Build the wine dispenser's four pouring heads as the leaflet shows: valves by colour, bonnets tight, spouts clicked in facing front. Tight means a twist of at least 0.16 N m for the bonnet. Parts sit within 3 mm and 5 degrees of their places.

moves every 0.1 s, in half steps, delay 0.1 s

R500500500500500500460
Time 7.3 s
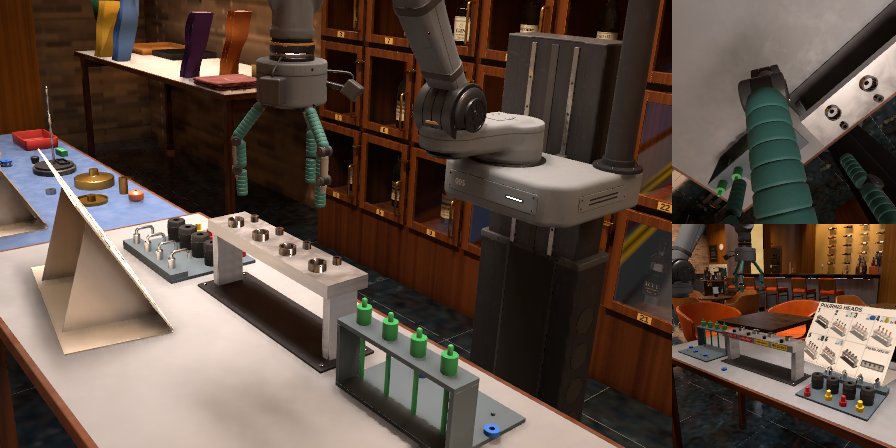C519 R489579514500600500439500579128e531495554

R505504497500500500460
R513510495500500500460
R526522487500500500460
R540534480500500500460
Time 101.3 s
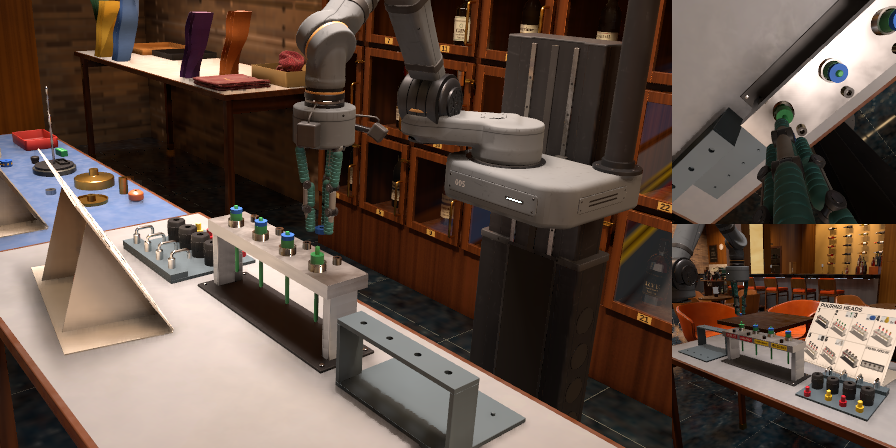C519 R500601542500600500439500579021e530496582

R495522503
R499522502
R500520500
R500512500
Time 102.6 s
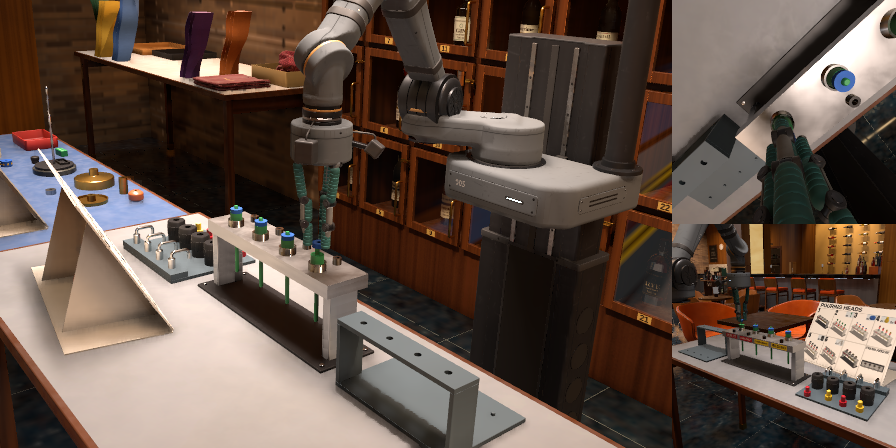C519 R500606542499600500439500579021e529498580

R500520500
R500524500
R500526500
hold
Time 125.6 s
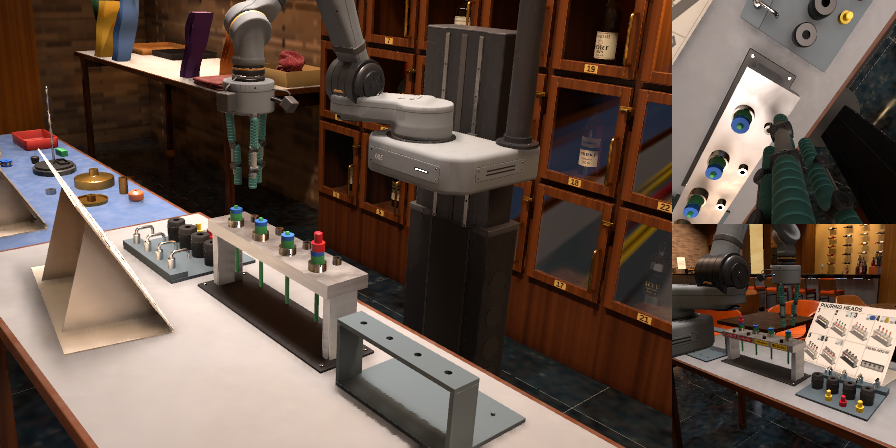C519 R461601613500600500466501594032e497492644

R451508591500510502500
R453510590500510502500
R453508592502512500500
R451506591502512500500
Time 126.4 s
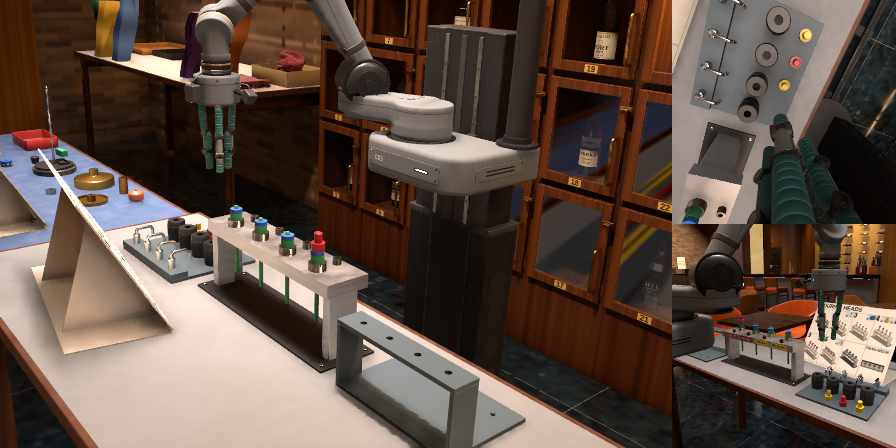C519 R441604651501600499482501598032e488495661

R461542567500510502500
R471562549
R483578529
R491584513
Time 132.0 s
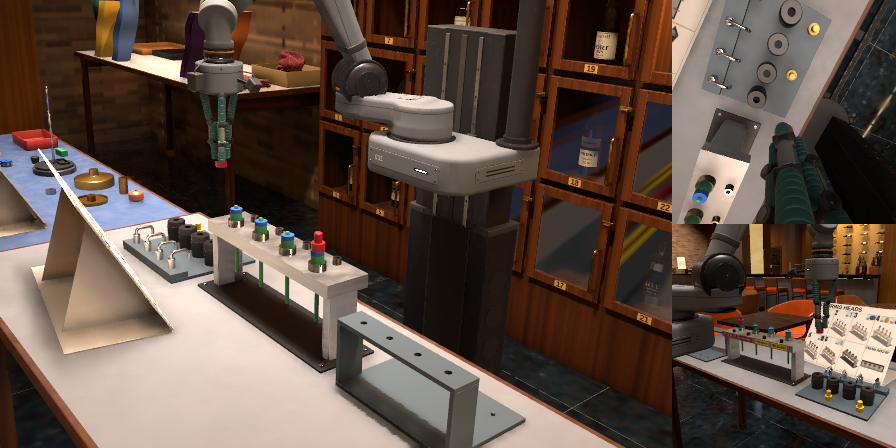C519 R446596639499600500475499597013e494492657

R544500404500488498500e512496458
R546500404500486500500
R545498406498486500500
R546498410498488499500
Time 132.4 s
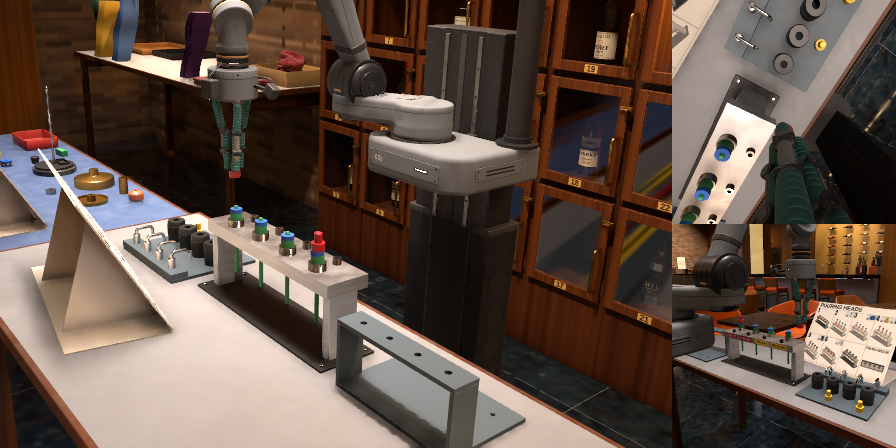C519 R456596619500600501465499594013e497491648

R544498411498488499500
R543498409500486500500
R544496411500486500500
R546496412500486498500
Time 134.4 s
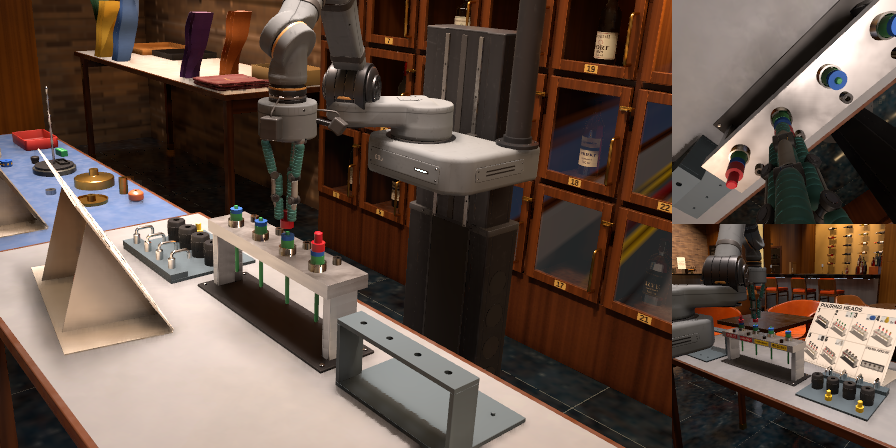C519 R485601560500600500440500580013e502497608

R500504500
R502508500e499508502
R502508500
R500506500
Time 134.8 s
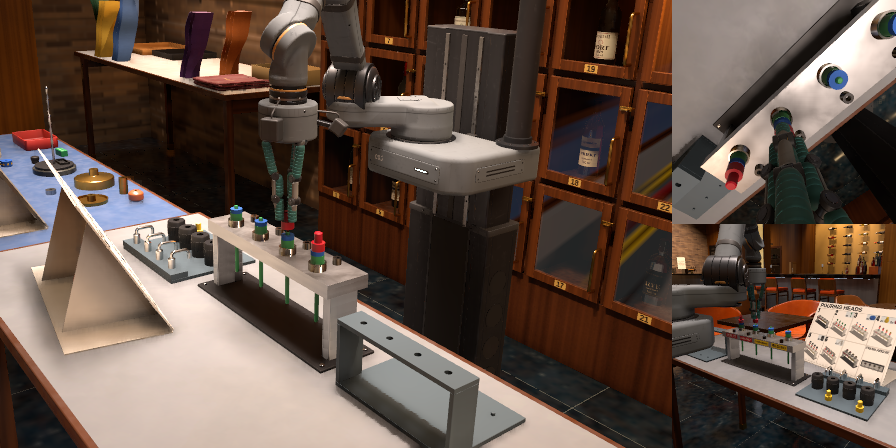C519 R486602560500600500440500580013e502498608

R500506500
R500508500
R500508498
R501508498
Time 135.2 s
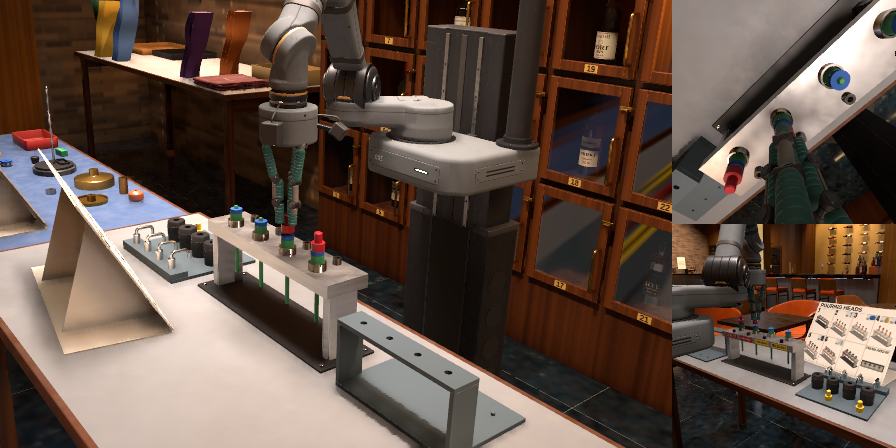C519 R485604560500600500440500580013e502498607

R502508500
R500508500
hold
hold
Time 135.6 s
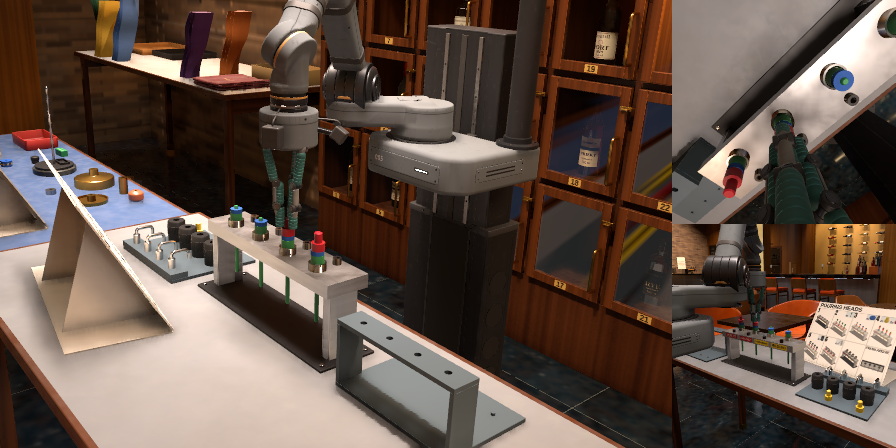C519 R486605560500600500440500580013e502499607

R498504500500500500519
R498502500
R500500500
hold
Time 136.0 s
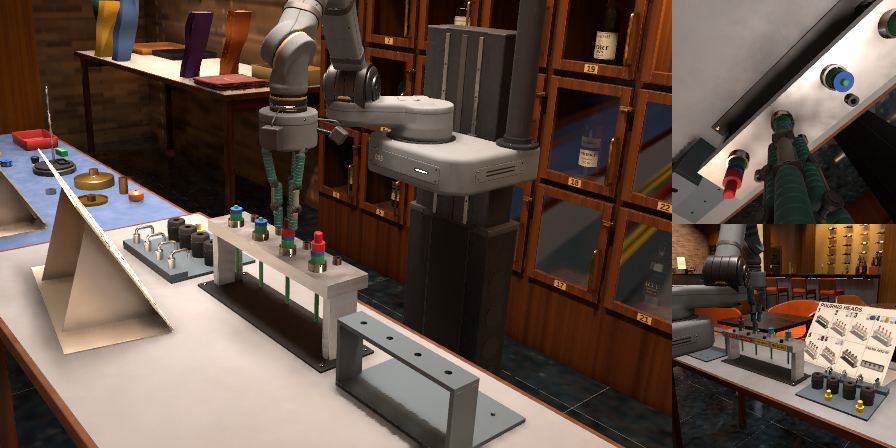C519 R485605560500600500440500580023e501499607

R500498500
hold
hold
hold
R500488498
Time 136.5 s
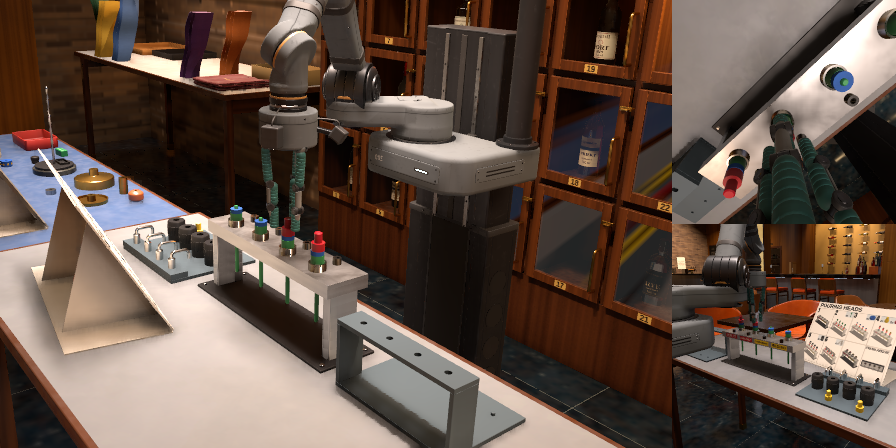C519 R485605560500600500440500580032e501499607

R500474500
R499460504
R495454512
R482468535500506500500
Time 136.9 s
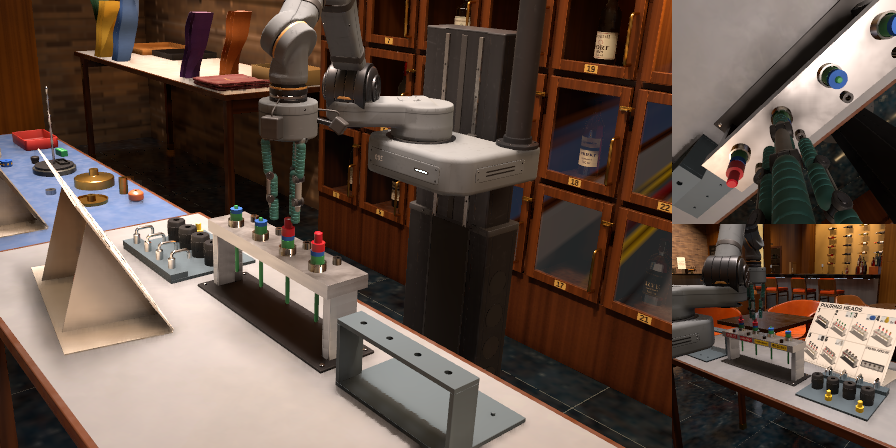C519 R485600560500600500439500580032e502497609

R470492563502510500500
R461506584502514500500
R457510591500514500500
R453512594500514500500
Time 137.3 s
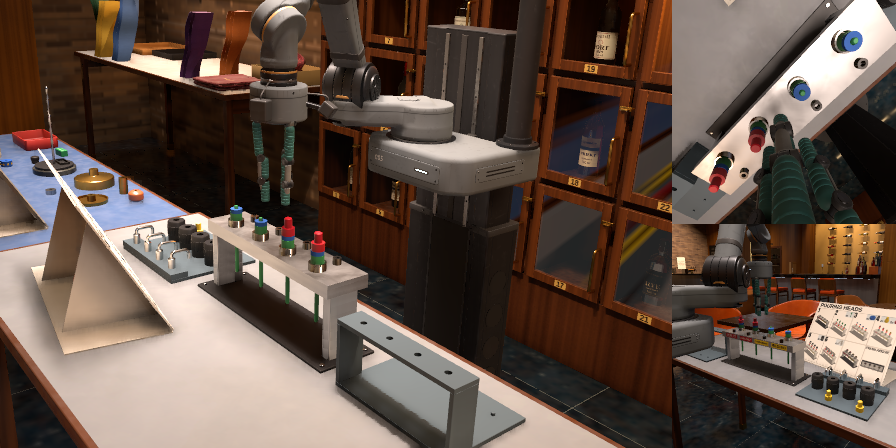C519 R478597575500600500446500584032e501493623

R454514598500516500500
R453512598502516500500
R451512599502516500500
R453512594500514500500
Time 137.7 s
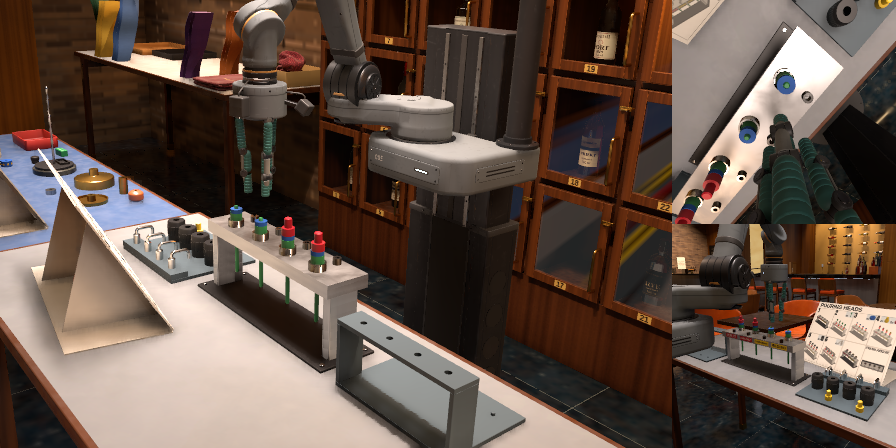C519 R469599594500600500455500589032e499492633

R457510593500514502500
R457508591502516501500
R457508591502516500500
R453510592502514500500
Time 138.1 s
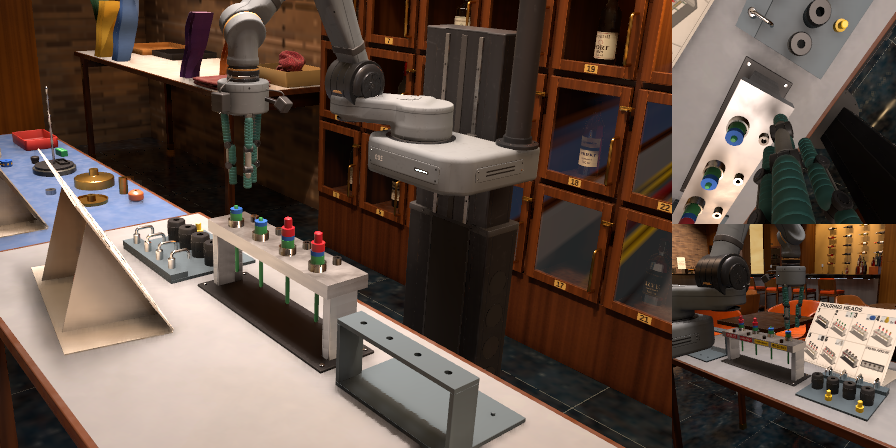C519 R458602617500600500467501594032e495492647

R449510593500514502500
R451510593500516502500
R455514592502516501500e475514548
R460528586502516501500e469520543
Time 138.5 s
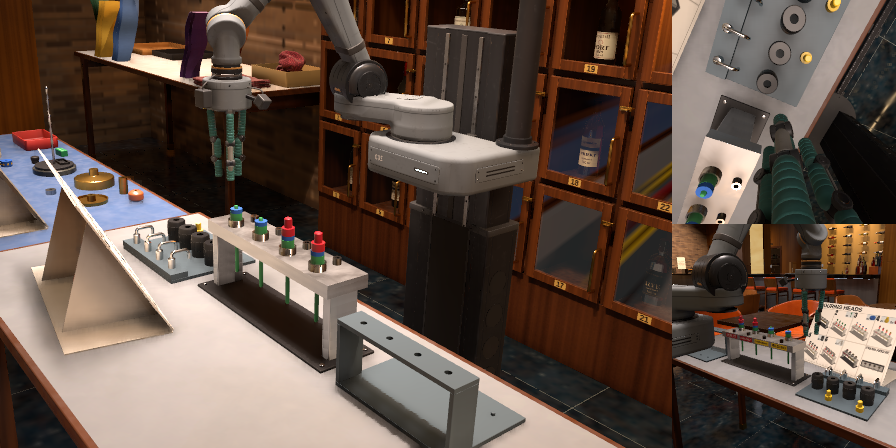C519 R449604635500600499477501597032e491493654

R466542577500514502500
R472558554500510500500
R482572533
R491582515
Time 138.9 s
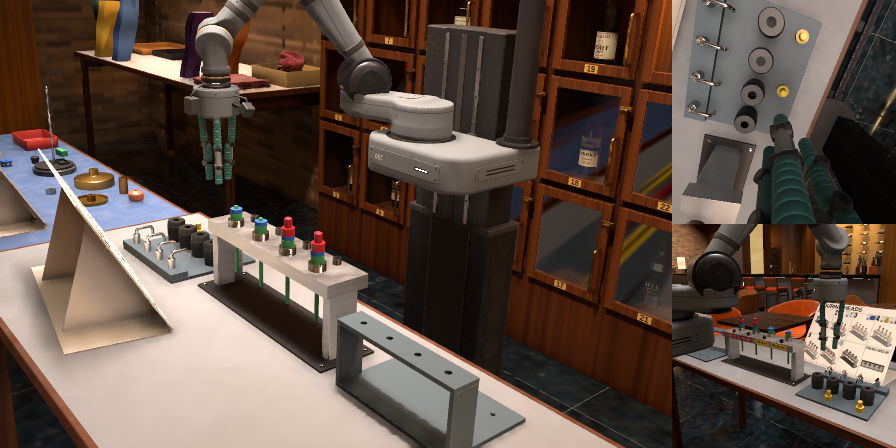C519 R441615652501600500487501599032e480501662

R499586504
R500588500
R500586498
R500578498
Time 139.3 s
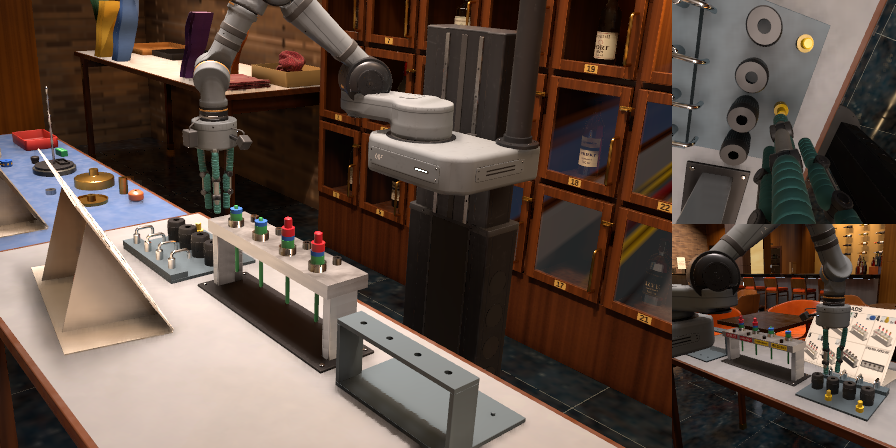C519 R440631654501600500487500599032e471509661

R500564498
R501546498
R502530500
R500514500
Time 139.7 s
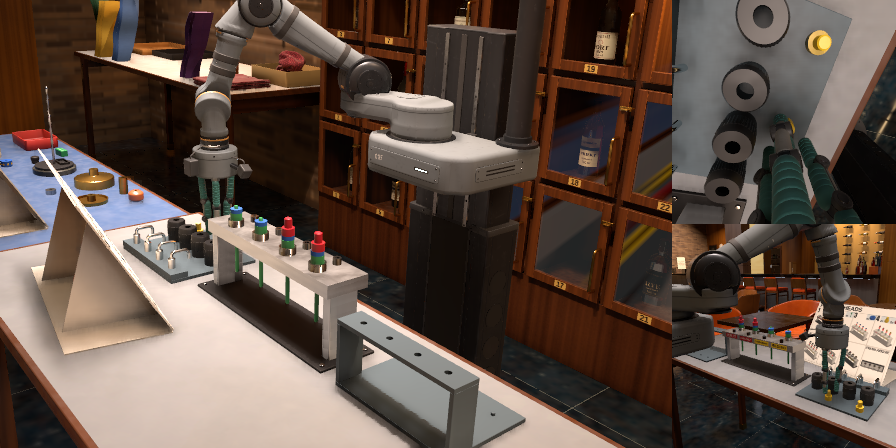C519 R440647654501600500487500599032e463520659

hold
hold
R500502502
R501506504
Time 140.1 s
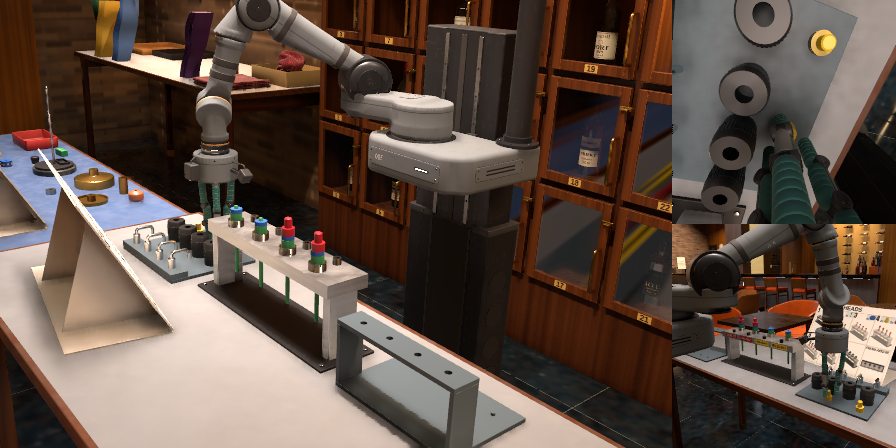C519 R440648654500600500487500599032e463520659

R501508504
R500506502
R500502502
hold
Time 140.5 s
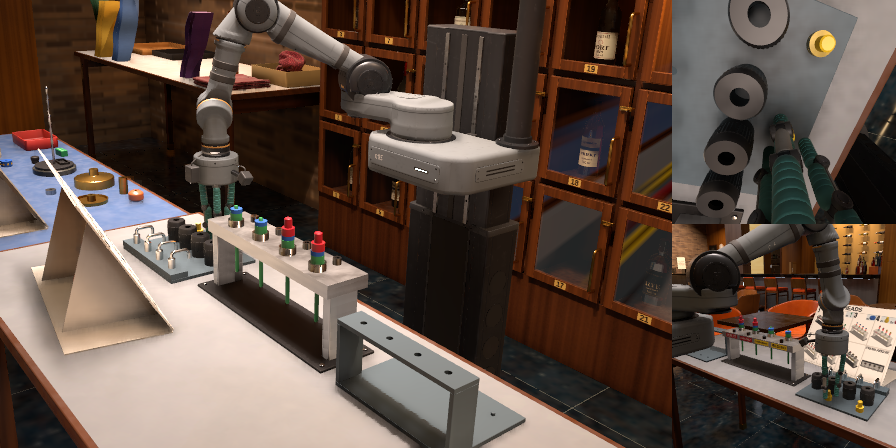C519 R440649654500600500487500599032e462521659

hold
R500500498500500500477
hold
hold
hold
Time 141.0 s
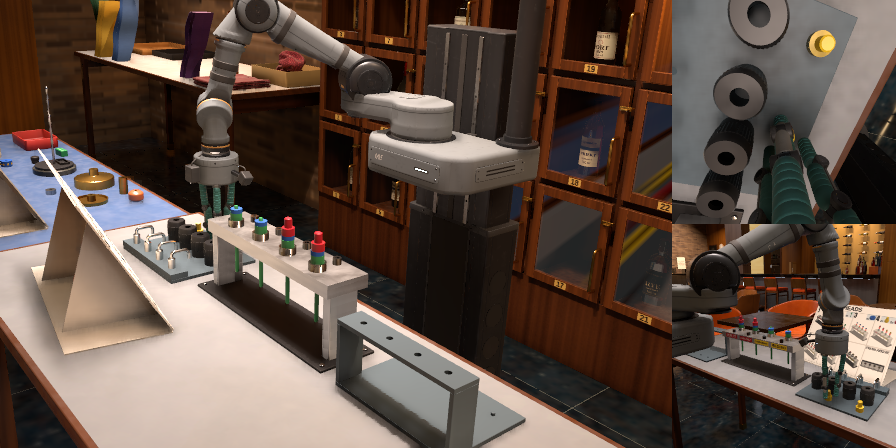C519 R440649654500600500487500599027e462521659

hold
hold
hold
R500500502500500500495
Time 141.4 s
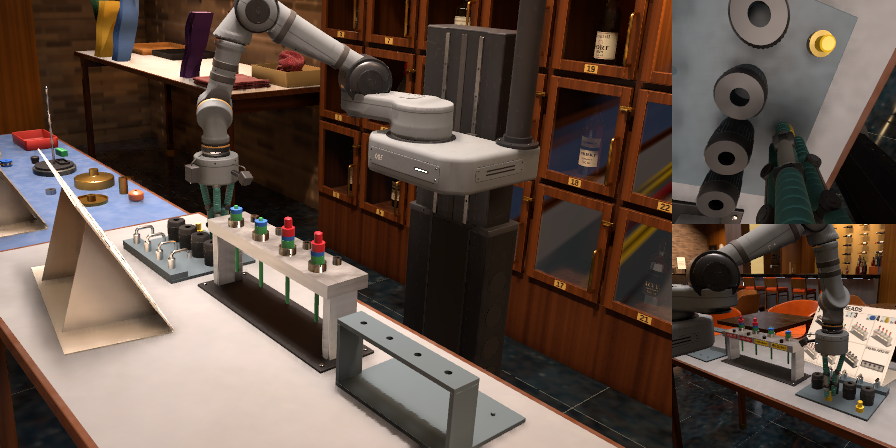C519 R440649654500600500487500599013e462521659

R500500502500500500504
R500500500
hold
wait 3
R500490502
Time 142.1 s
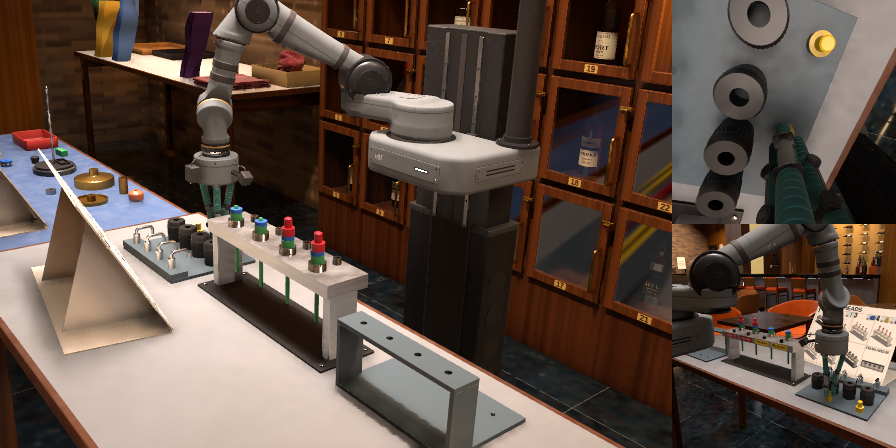C519 R440649654500600500487500599013e462521659

R502478501
R502464501
R500454502
R500448500
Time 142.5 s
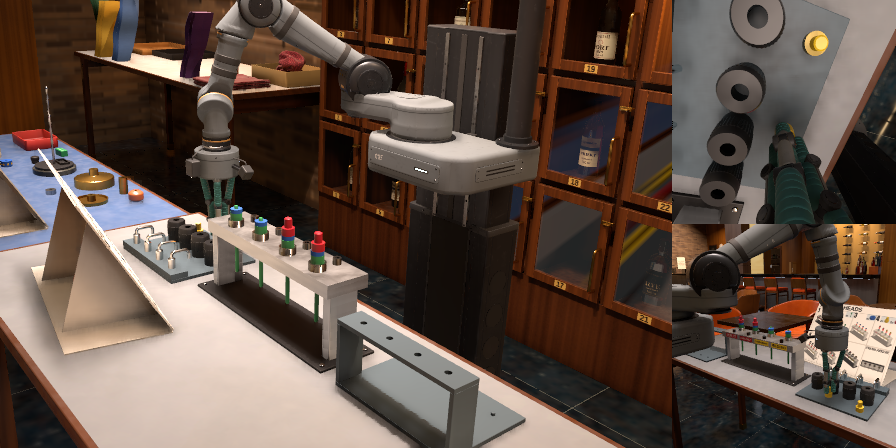C519 R440645655500600500487500599013e465517660

R502442500
R500430500
R500418498
R500412498e554454511
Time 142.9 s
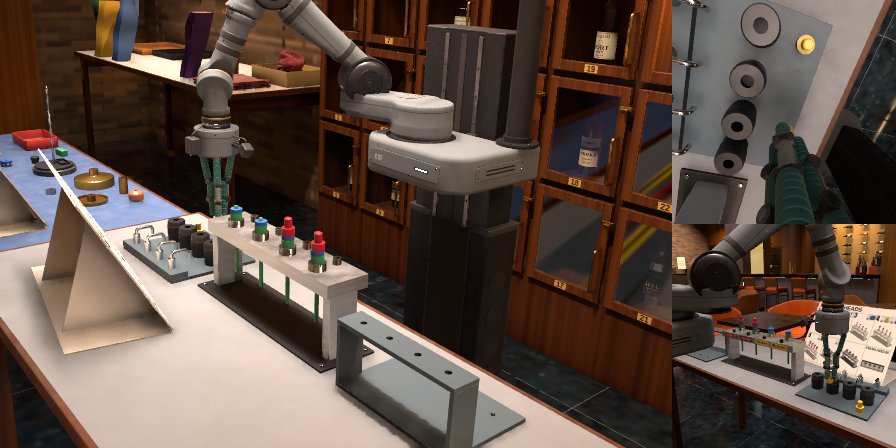C519 R440629655500600500487500599013e475505661

R500408498
R501406496
R503406489500498500500
R513420468502494500500
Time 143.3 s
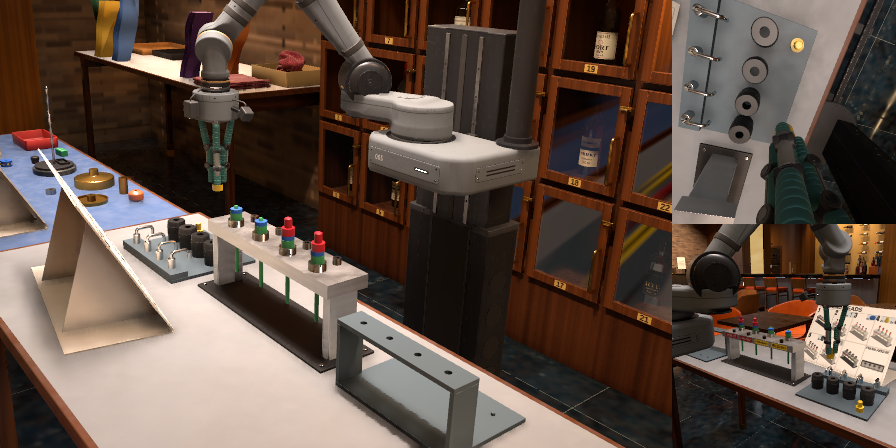C519 R440608654499600500487500599013e487496663

R523434445501490498500
R531460424501486498500
R534486413500482498500
R536498406500480498500
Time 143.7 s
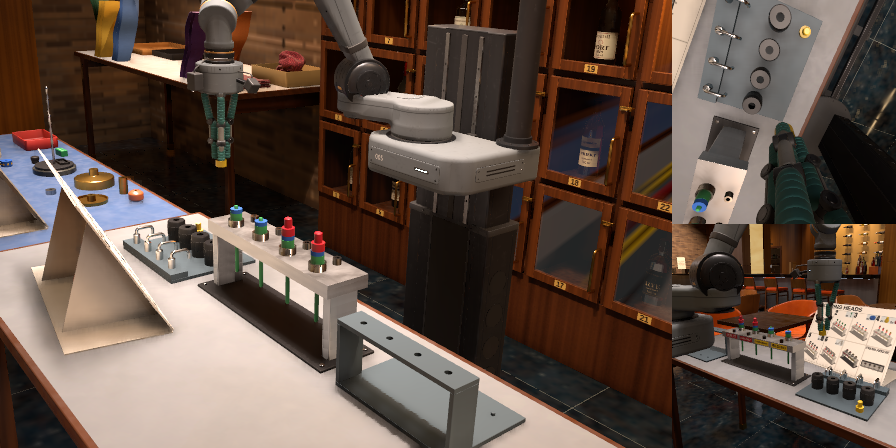C519 R446596641499600500478500598013e494492657

R538498404500482500500
R540496403500482500500
R541496407498482499500
R541496407498480499500
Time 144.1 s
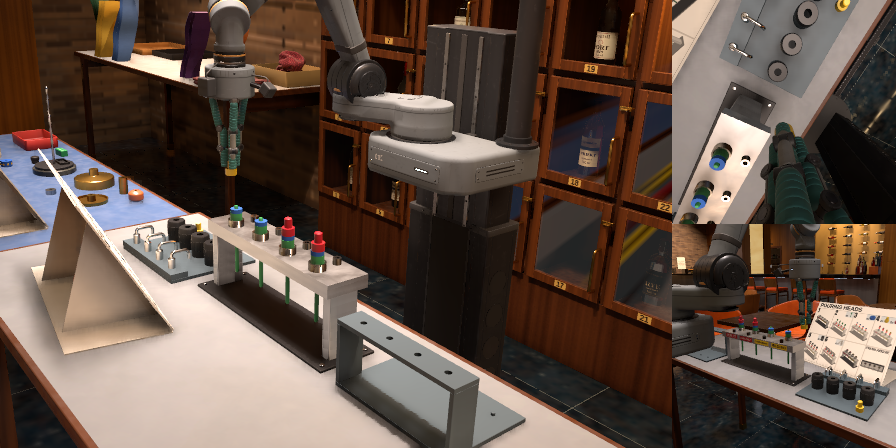C519 R454596620499600501465499594013e497491647

R539498408498480499500
R536500406500482500500
R537500408500482500500
R535500411500482500500
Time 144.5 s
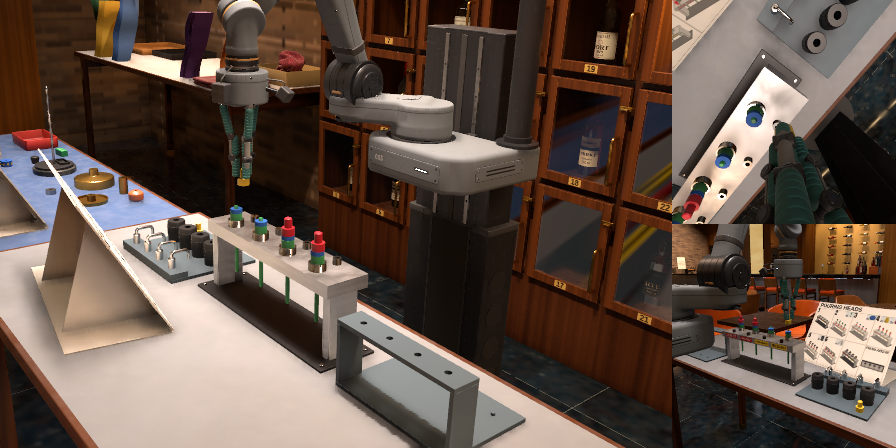C519 R463595600500600501451499587013e498491635

R532500416498484499500
R528500429498486499500e500512461
R523500445498488500500e501512471
R515504463498492500500
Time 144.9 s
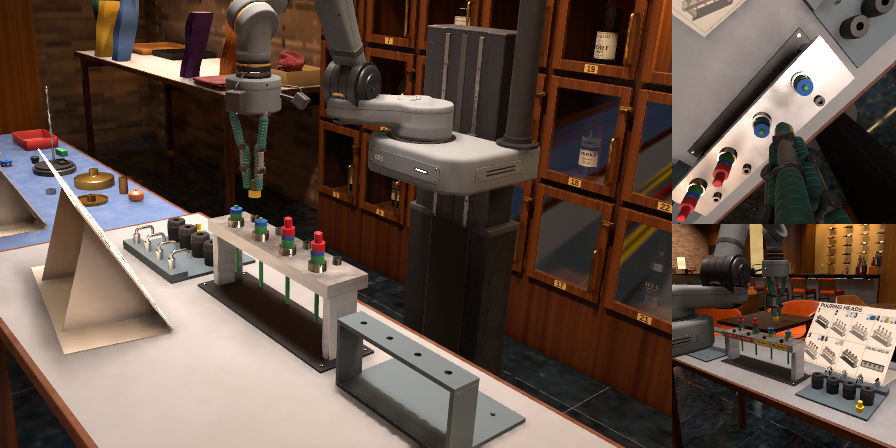C519 R469595584500600501442500582013e498493627

R509510479498496500500
R505518486
R504524493
R501522498
